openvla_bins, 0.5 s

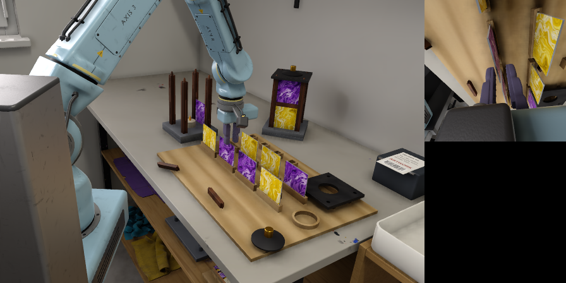R 44 -7 990, -3 91 42, 88 -18 45, 16. Base. Camera 504, 3 -91 -42

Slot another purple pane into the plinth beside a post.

129 131 130 128 128 128 0 128 128 128
